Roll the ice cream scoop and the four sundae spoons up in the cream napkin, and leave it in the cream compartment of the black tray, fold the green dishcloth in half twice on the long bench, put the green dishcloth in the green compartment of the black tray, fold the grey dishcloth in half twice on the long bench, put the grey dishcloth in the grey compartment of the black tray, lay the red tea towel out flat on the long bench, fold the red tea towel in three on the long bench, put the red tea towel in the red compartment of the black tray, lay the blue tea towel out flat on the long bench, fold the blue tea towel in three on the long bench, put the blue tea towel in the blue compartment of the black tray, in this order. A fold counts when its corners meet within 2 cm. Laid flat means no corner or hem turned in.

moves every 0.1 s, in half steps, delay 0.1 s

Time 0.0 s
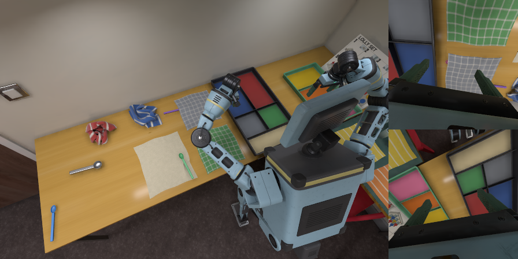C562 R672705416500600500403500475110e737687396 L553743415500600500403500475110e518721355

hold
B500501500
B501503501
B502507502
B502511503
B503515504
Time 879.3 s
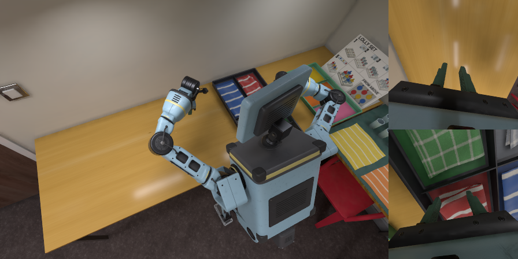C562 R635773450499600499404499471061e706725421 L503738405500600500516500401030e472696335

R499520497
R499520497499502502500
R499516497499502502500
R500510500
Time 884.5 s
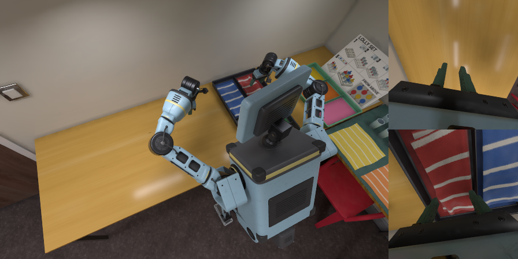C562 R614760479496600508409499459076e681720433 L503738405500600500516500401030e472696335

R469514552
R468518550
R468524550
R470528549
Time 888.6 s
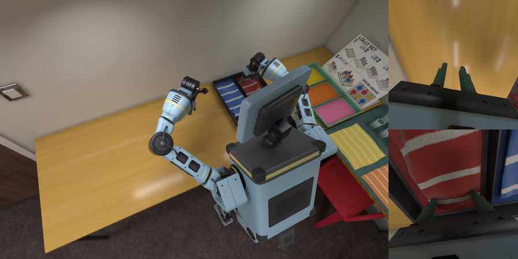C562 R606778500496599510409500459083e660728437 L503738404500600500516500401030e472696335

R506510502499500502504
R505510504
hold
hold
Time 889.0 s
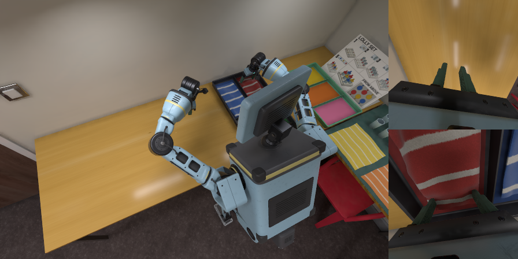C562 R607778500495599510409500459087e661728437 L503738404500600500516500401030e472696335

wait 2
R504496500498502499500
R507480498498502499497
R508456490
R511440476499500502494
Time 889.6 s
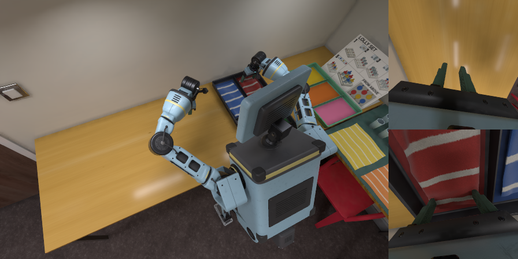C562 R608775500496599510408500460084e661727437 L503738405500600500516500401030e472696335

R514440463
R518448453498500499496
R523462447498500499500
R526474439500500500495
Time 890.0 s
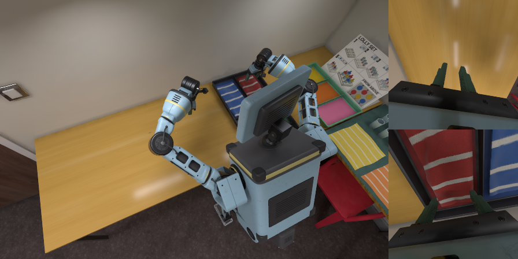C562 R611763491496599509409500460077e669722436 L503738405500600500516500401030e472696335

R528486434
R527490435e559496482
R520492448e542494486
R513494462e528496489
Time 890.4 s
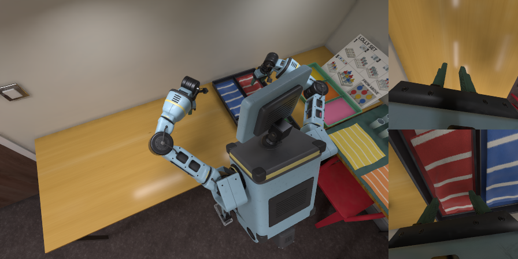C562 R617760478496599510409500460072e683721433 L503738405500600500516500401030e472696335

R506498479
R502498494497500501503
hold
R499500502500500500495
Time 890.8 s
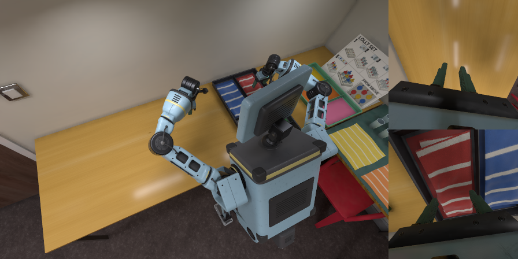C562 R618759474495599509408499460075e687720431 L503738405500600500516500401030e472696335

hold
hold
hold
R507502488498502499500
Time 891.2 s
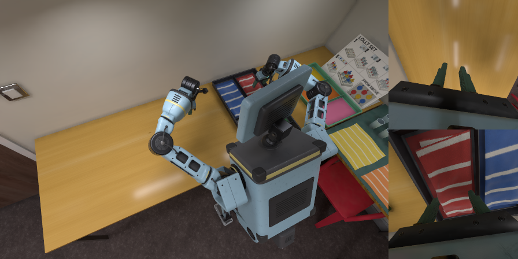C562 R618759474495599509408499460070e686720431 L503738405500600500516500401030e472696335

R515504473496504499496
R523506462496506499500
R531510454494510498500
R532510446494510498500
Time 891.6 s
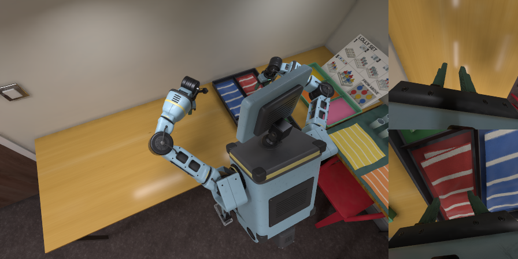C562 R622760468497600507407500463066e690721430 L503738405500600500516500401030e472696335

R529512441494510498496
R531516441493510497500
R532522446492510499500
R527534453492510499500
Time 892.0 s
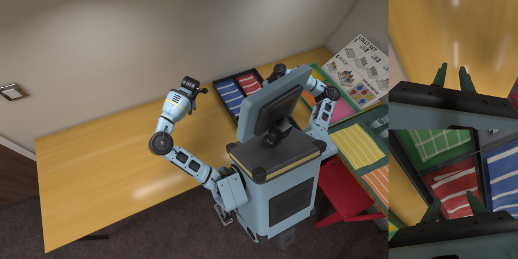C562 R629763456499600503404500471062e699723426 L503738405500600500516500401030e472696335

R520544460494510500500e526506482
R509542476496506500500e518506488
R502532490497502503500
R499520497
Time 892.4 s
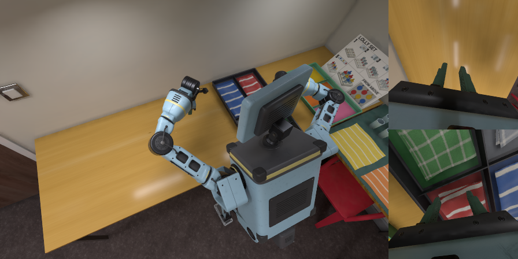C562 R632772449498600499403498476062e705725422 L503738405500600500516500401030e472695335

R500508500
hold
hold
R502504501
R503510499500504500500
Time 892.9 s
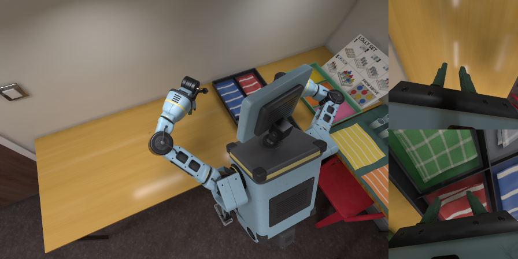C562 R632773448498600499403497476062e705726421 L503738405500600500516500401030e472695335

R501516496500506500500
R501518496500508500500
R503516497500508500500
R503512499
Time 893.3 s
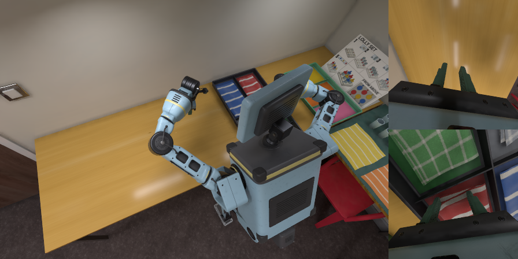C562 R633776448498600499402497480062e706727421 L503738405500600500516500401030e472695335

R501508498500502500500
hold
R500500500
hold
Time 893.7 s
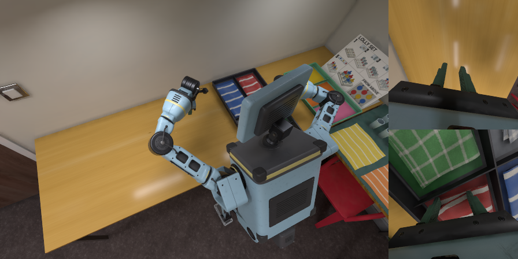C562 R633778448498600499402497482062e706728421 L503738405500600500516500401030e472695335

hold
R500502500
R500504500
R500506500
R500506500
hold
R500506500500500500504
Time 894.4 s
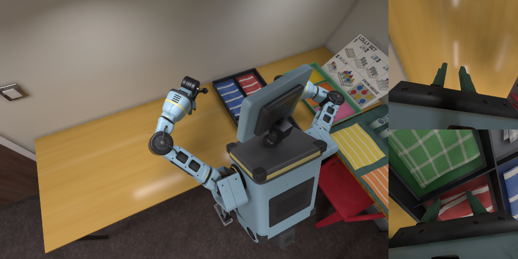C562 R633778448497600499402497482062e706728421 L503738405500600500516500401030e472695335

R500506500500496500500
R502506501498494499504
R502506501498492499500
R502506501500490500505
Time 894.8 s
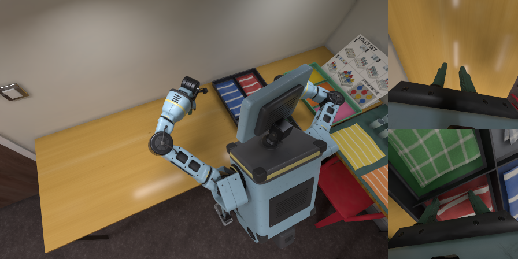C562 R633778448497600499402497480069e706728421 L503738405500600500516500401030e472695335

R502506501500490500500
R502504501500492500504
R502506501498492499500
R502506501498490499504
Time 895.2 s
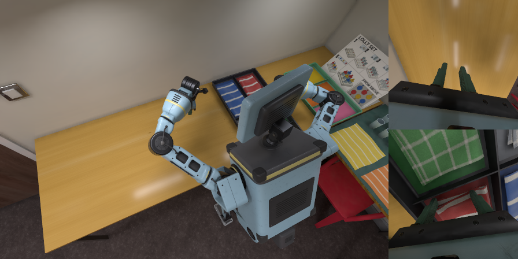C562 R633778448497600499404497474077e707728421 L503738405500600500516500401030e472695335

R502506501500490500500
R502504501500492500505
R502506501500492500500
R502506501500492500500
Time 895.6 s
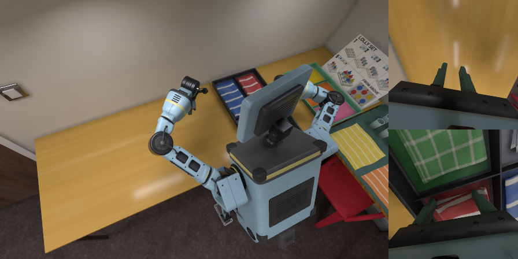C562 R633778448498600499405497468085e706728421 L503738405500600500516500401030e472695335

hold
hold
R501504498498498499500
hold
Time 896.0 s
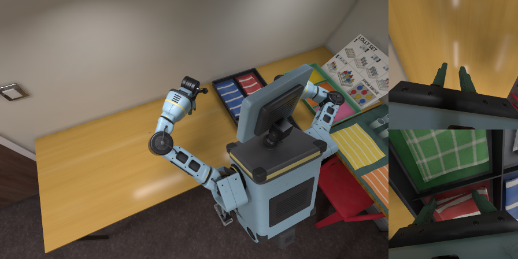C562 R634778448498600499406497465085e707728421 L503738405500600500516500401030e472695335

hold
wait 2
R500488500
R499470502501498498500
R495448509503496499500
